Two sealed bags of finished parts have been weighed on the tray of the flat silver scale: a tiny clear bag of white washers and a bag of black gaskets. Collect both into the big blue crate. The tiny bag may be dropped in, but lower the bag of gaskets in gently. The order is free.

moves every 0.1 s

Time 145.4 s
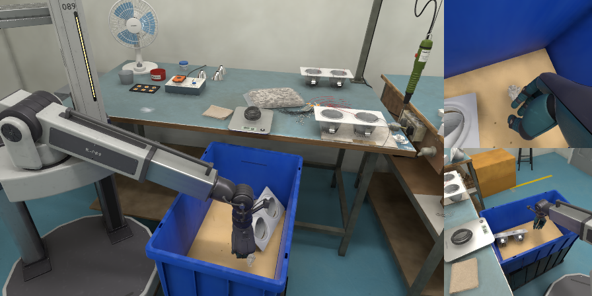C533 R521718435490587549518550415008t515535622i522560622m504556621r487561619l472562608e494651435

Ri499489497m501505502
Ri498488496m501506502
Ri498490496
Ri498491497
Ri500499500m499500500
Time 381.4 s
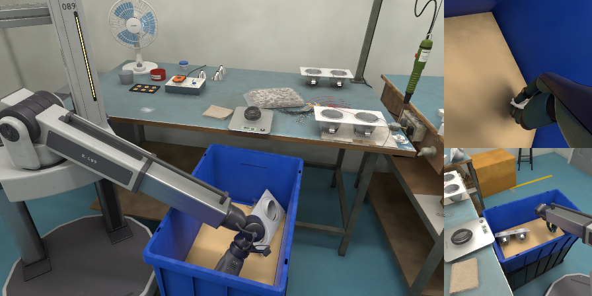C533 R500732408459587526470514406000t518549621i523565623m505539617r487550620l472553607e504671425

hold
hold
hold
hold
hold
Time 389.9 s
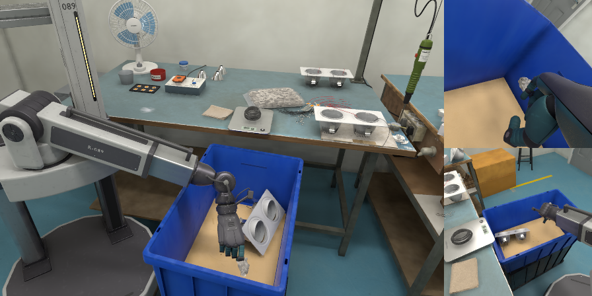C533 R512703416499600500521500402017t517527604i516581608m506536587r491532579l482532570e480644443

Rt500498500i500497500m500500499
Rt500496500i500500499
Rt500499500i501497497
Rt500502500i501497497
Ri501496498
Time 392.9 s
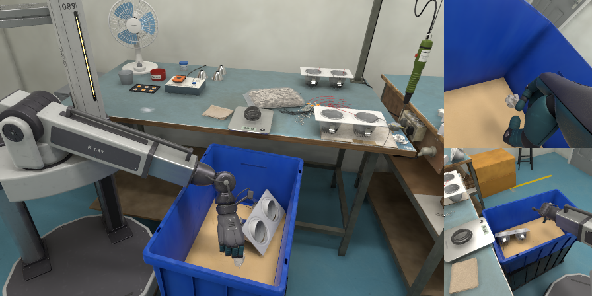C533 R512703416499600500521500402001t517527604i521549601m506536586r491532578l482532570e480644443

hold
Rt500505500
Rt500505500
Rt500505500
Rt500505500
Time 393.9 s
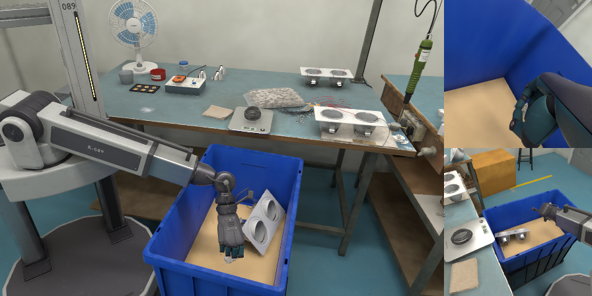C533 R512703416499600500521500402000t517541605i520552603m506536587r491532578l482532570e480644443

Rt500504499
hold
Rt500501499i499503500
Rt501497499i499507501
Rt501494500i498511501
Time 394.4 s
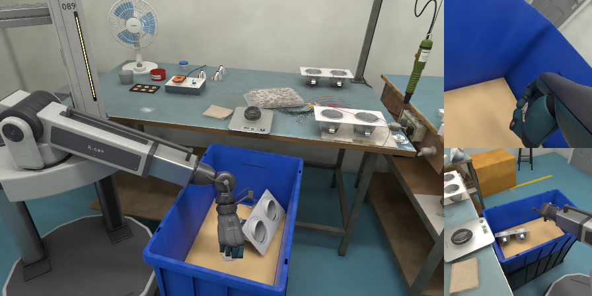C533 R512703416499600500521500402000t517540605i519557604m506536587r491532578l482532570e480644443

Rt501491500i498513501
Rt500490499i498515500
Rt499489500i498515499
Rt499489502i498515498
Rt499489503i498513496m500500501
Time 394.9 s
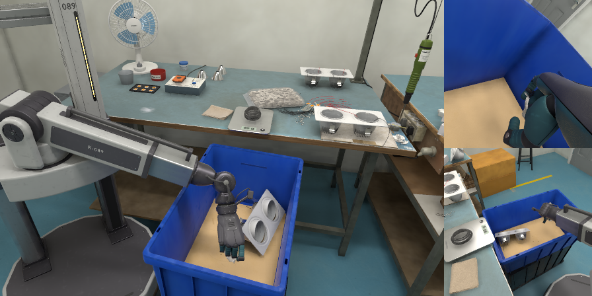C533 R512703416499600500522500402020t517524606i516582605m506536586r491532578l482532570e480644443

Rt498488503i497512500
Rt498488507i497512506m500500501
Rt498488511i498513511
Rt501491511i500510511
Rt500495507i501497509
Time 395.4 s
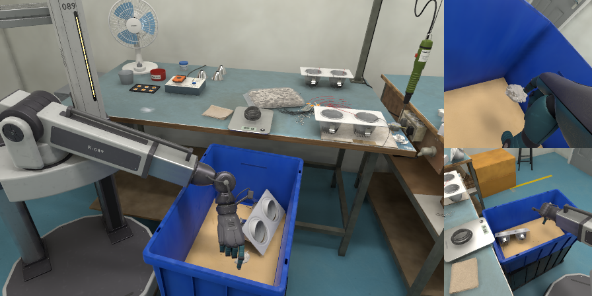C533 R512703416499600500521500402048t516506619i513601618m506537587r491532578l482532570e480644443

Ri502491505m500500499
Ri501490503
Ri501494501
Rt500499500
hold
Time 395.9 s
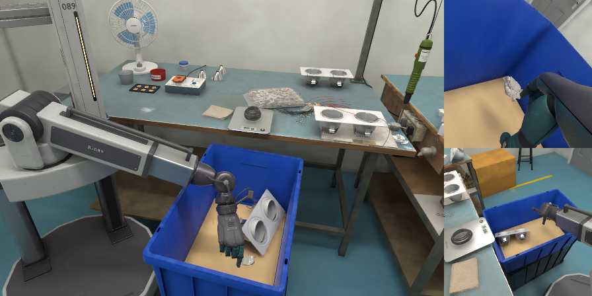C533 R512703416499600500521500402042t515505621i515588622m506537587r491532578l482532570e480644443

Ri500501500
hold
hold
hold
hold
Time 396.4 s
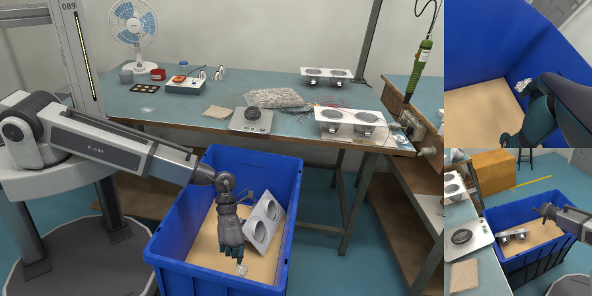C533 R512703416499600500521500402043t515505621i515590622m506537587r491532578l482532570e480644443

hold
hold
hold
hold
Rt501500500i500501500
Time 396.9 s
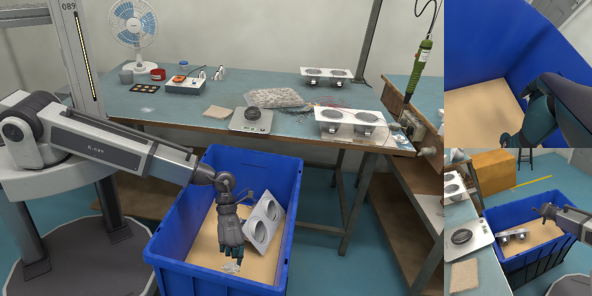C533 R512703416499600500521500402043t515505621i515590622m506537587r491532578l482532570e480644443

Rt518510502i501510497m499503507r500500502
Rt545532496i504523492m498525529r498511521l499503507
Rt554556480i507539481m497576533r493551539l491523527
Rt536571463i508535479m499601505r493588525l482561528
Rt499570456i508522483m500578486r494594492l479578505
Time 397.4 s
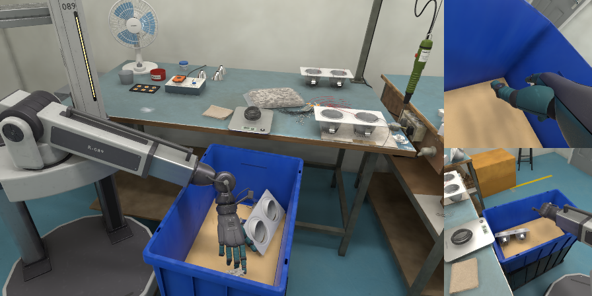C533 R512703416499600500521500402043t577570595i523633601m504623617r484599617l468572603e480644443

Rt482547469i505509491m501538480r497556481l486560487
Rt483521487i501500500m501513490l494527484
Rt492506497i499494505m501502498r500502498l499508493
Rt500498502i497474516m501488506r501492506l501499501
Rt504495505i496460518m501470509r502475513l503487508
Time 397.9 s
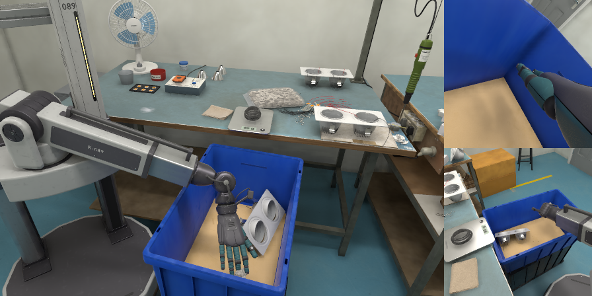C533 R512703416499600500521500402010t559602575i527627604m503629614r483630603l460615587e480644443

Ri496457511m501462505r503464512l506472511
Rt504495504i497471503m502474501r503462505l506467507
Rt501497502i497484499m502489499l504477503
Rt501498501i497489499m502496498l502490500
Ri497490499m502498498l501495499
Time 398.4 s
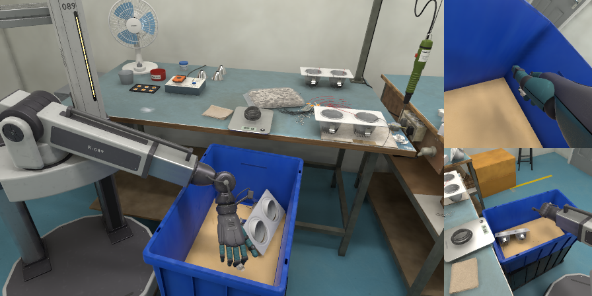C533 R512703416499600500522500402000t564596580i526593610m504589616r487588611l467580597e480644443

Ri496490499m502501499
Ri496491499m502504500
Ri496492499m502507501
Ri498495500m501500500r500493499l501494499
Ri498498500r501484496l502487497
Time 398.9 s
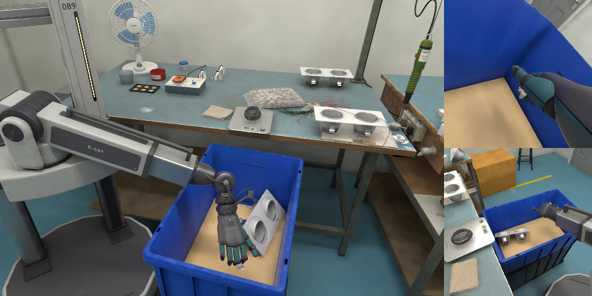C533 R512703416499600500522500402000t564596579i525590610m504584614r487583611l468573596e480644443

Ri499499500m501500501r501485496l502487497
Rr501485495l502488496
Rr501485494l502488495
Rr501486493l501489494
Rr500487492l501490493
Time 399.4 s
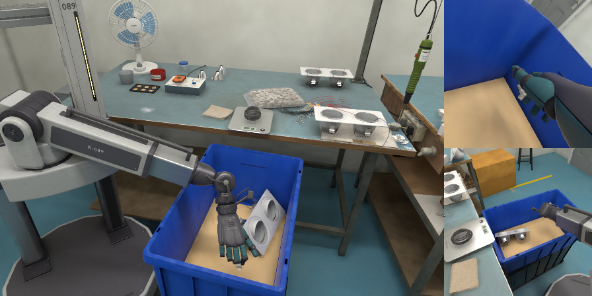C533 R512703416499600500522500402000t564596580i525593610m505581614r488558601l471553588e480644443

Rr500489491l501491492
Rr501488490l502490492
Rr501488488l501490490
Rr501488487l501490489
Rm500497499r500495494l500496496
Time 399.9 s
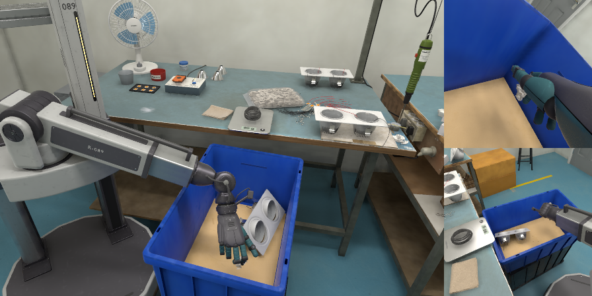C533 R512703416499600500522500402000t564596580i526593610m505581615r489539584l473538573e480644443

Ri498494500m500495499r499500500l500501500
Rt498501500i498493500m500495498r500500499l500501500
Rt496502500i498492499m500494498r500500499l500500499
Rt496502499i499492499m500493497r500499498l500500499
Rt496502499i499491498m500493497r500499498l500500499
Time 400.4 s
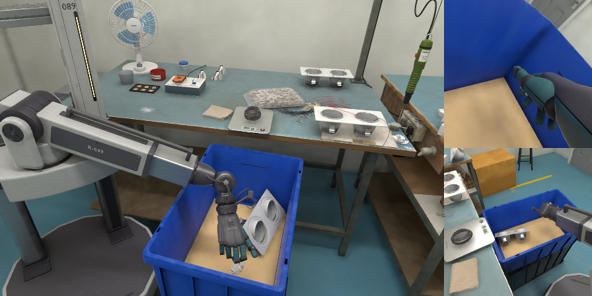C533 R512703416499600500521500402000t560598579i523582609m505570611r489539583l473538573e480644443

Rt497501499i499492498m500493497
Rt496501499r500499497l500499498
Rt496501499i500496499m500496497r500499497
Ri500496499m500496497r500499497
Rt498501500i500496499m500496497r500499497l500499498
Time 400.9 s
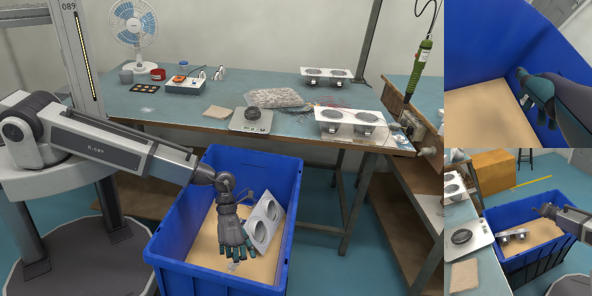C533 R512703416499600500521500402000t555600578i524577608m505560604r489537578l473538571e480644443

Ri499496498m500496497r500499497
Ri499495498m500497497r500499497
Rm500497497r500499497l500499498
Rm500497497r500499497
Ri499496498m500497497r500499497
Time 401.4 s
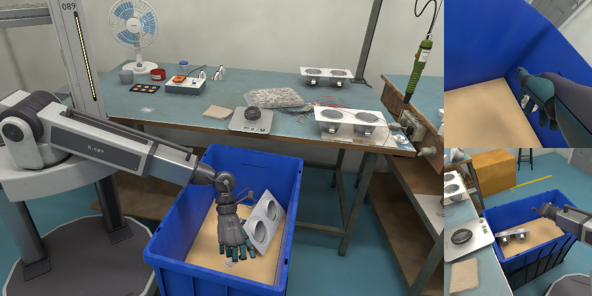C533 R512703416499600500521500402000t554600578i523574607m505552597r489536574l473536568e480644443

Ri499496498m500497496r500499497l500500498
Ri499496498m500497496r500499497
Ri500496498m500498496r500499497
Ri500496498m500498496r500500497l500500498
Ri500496498m500498496r500500497
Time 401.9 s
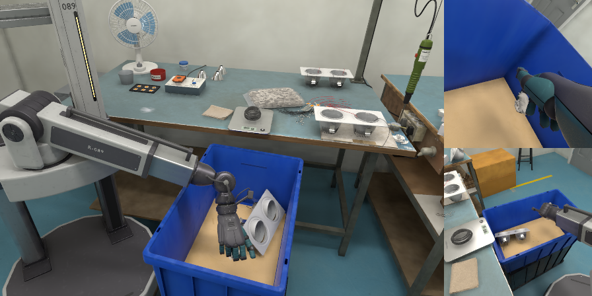C533 R512703416499600500522500402000t554600578i523570606m505547588r489534572l473536567e480644443

Ri500496498m500498496r500500497
Ri500496498m500498496l500500498
Ri499496498m500498496r500500497
Ri499496498m500499496r500500497
Ri500496498m500499496r500500497
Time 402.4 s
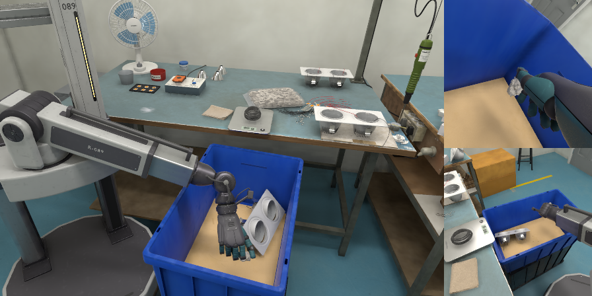C533 R512703416499600500522500402000t554600578i522564603m505544584r489533570l473536567e480644443

Ri500496498m500499496r500500497l499500498
Ri500496498m500499496r500500497
Rm500500498r500500499l499500500
Rt503499501i500502501m500505509r500506513l500505510
Rt508497502i500507504m500516521r499520527l499513519
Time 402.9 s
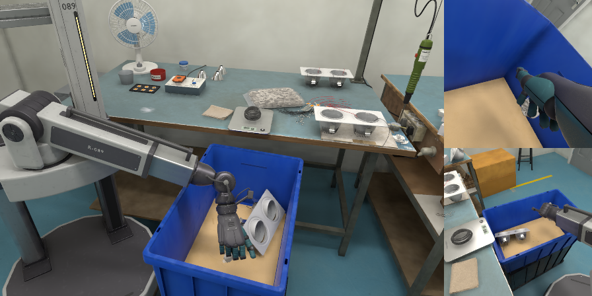C533 R512703416499600500522500402000t556600578i522562602m505545587r489535577l473538572e480644443

Rt509496502i500510505m500522525r499530531l497522523
Rt507497501i500507503m500521519r499524522
Ri500501499m500523516r499513510
Rm500526512r499509505l499507503
Ri499492496m500526509l500504501
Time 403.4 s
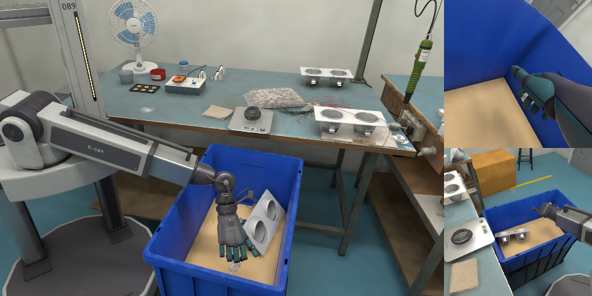C533 R512703416499600500522500402000t565596580i525581609m505570611r487565606l470560593e480644443

Ri497488495m500523506
Ri496487495m500517503
Ri497492497m501512502r501498499l500498499
Ri499496498m501500500
Ri500497499r500497499l500498499
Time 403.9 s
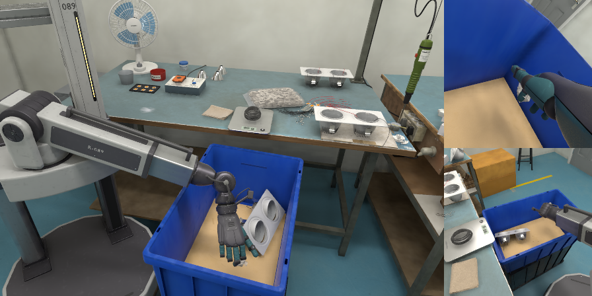C533 R512703416499600500522500402000t565596580i522570605m504587616r488566606l470560592e480644443

Rt499500500m501495499r500497499l500498499
Ri500497499m501495499r500497498l500498499
Rt499501500i500497499m501495499r500497499
Rt497501499r500498499l500499499
Rt498501500
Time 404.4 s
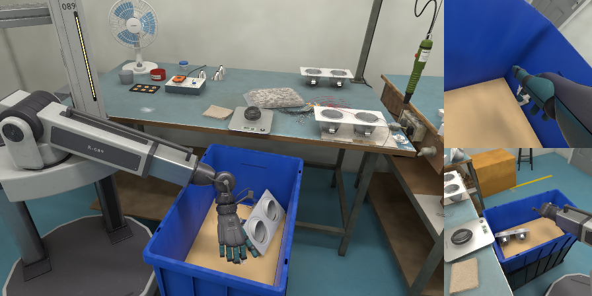C533 R512703416499600500522500402000t562597580i523568604m504577614r488562604l470557590e480644443

Rt500499500m501499500
Rt498501500i499499499
Rt498501499m501500500
Rt499500500m501500500
hold
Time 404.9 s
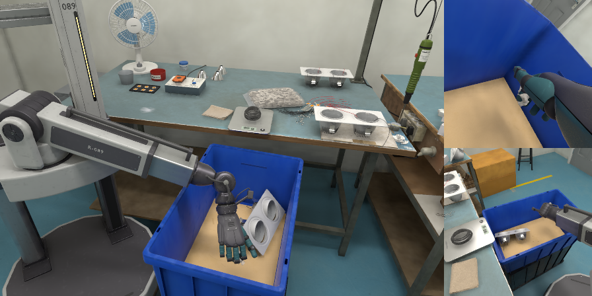C533 R512703416499600500522500402000t560598579i524569604m504574612r488562604l470557590e480644443

Rt502499500m501500500
hold
Rm501500500
hold
Rt501499500
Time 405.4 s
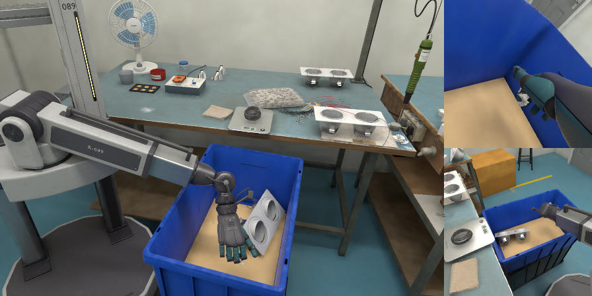C533 R512703416499600500522500402000t562597579i524569604m504572611r488562604l470557590e480644443

Rm501500500
hold
Rm501500500
hold
Rm501500500
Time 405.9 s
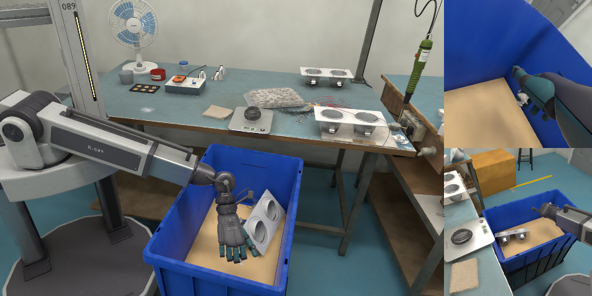C533 R512703416499600500522500402000t563596579i524569604m505570611r488562604l470557590e480644443

hold
Rm501500500
Rm501500500
hold
Rm501500500
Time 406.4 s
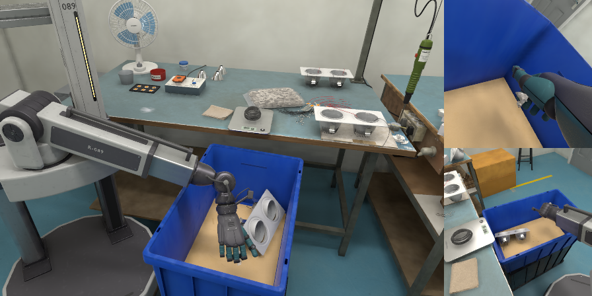C533 R512703416499600500522500402000t563596579i524570605m505566609r488562604l470557590e480644443

Rm501500500
hold
Rm501500500
Rm500499500
Rm500499500
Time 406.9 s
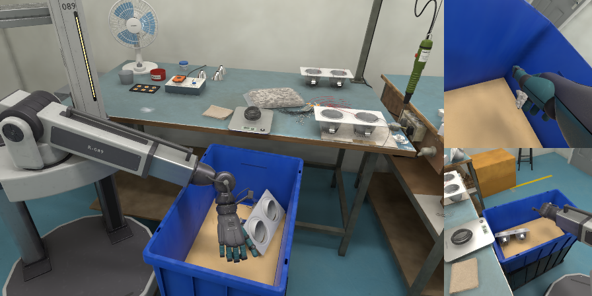C533 R512703416499600500522500402000t563596579i524572606m505559605r488562604l470557590e480644443

Rm500499500
hold
Rm501500500
Rm500499500
Rm499500500
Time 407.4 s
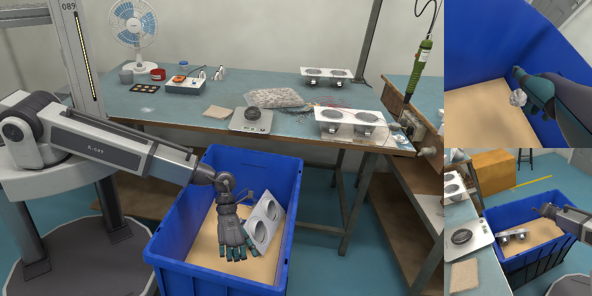C533 R512703416499600500522500402000t563596579i523571606m505553600r488562604l470557590e480644443

Rm499500500
Rm500499499
hold
hold
hold
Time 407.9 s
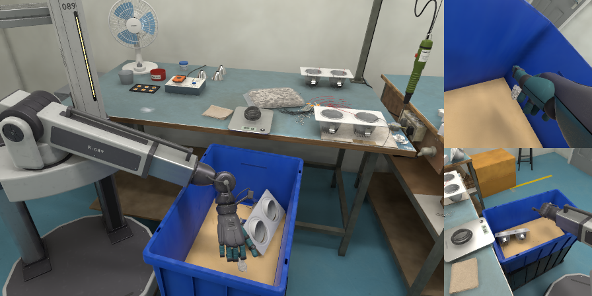C533 R512703416499600500521500402000t563596579i523567604m505553600r488562604l470557590e480644443

hold
hold
hold
hold
Rm500500499
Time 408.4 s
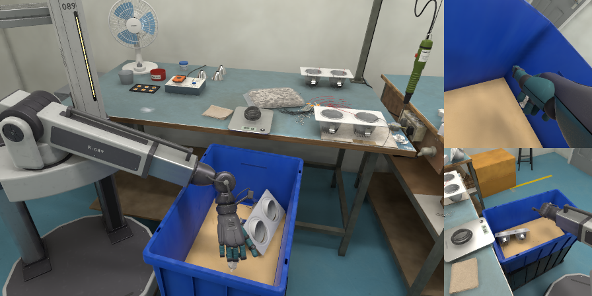C533 R512703416499600500521500402000t563596579i523568605m505552599r488562604l470557590e480644443

hold
Rm500500499
Rm500500499
hold
Rm500500499
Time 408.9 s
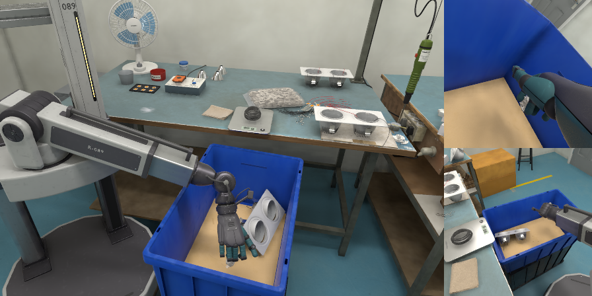C533 R512703416499600500522500402000t563596579i523570605m505550594r488562604l470557590e480644443

hold
hold
Rm499500500
hold
Rm500500499
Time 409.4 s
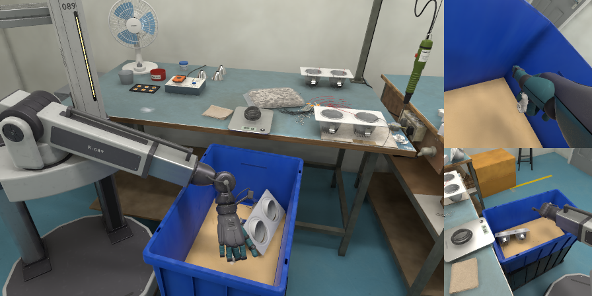C533 R512703416499600500522500402000t563596579i523571606m504548589r488561604l470557590e480644443

Rm501500500
Rm501500499
hold
hold
hold
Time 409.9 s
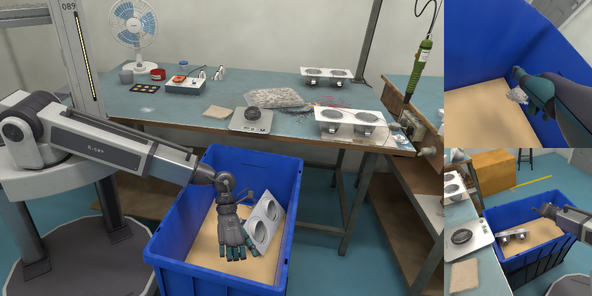C533 R512703416499600500522500402000t563596579i523567604m505548588r488562604l470557590e480644443

hold
hold
hold
hold
hold
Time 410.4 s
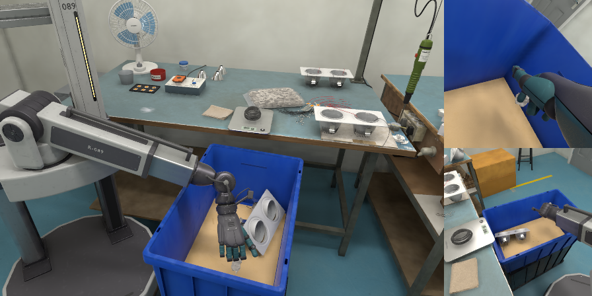C533 R512703416499600500521500402000t563596579i522567603m505548588r488562604l470557590e480644443

hold
hold
hold
Rt501500500
Rt508492505i499504505m500499500r500499500
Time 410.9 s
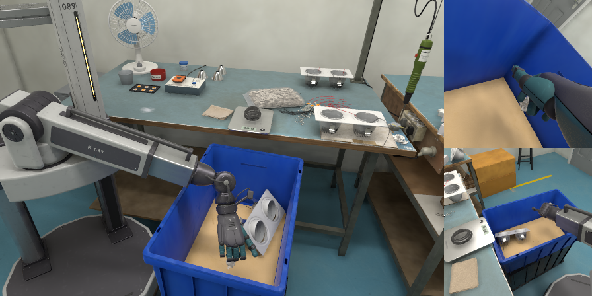C533 R512703416499600500522500402000t564596579i522567604m505548588r488562604l470557590e480644443

Rt512465523i497515514m500496500r500493497l501497499
Rt497435538i496528515m501494499r501483490l503489495
Rt461415537i495530508m501492498r502477483l507483490
Rt443429521i495520501m501494500r503480483l508481485
Rt454456505i497508499m500495500r502488487l509488487
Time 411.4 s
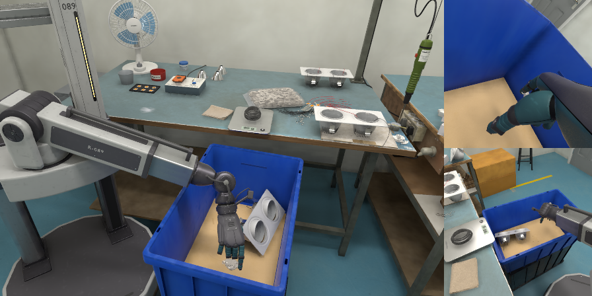C533 R512703416499600500522500402053t529502625i516602619m506539587r490536586l477537577e480644443

Rt478485498i499502499m500497500r501495492l507494491
Rt493493497i500501500r501497494l504497496
Rt497496498l502498498
hold
hold
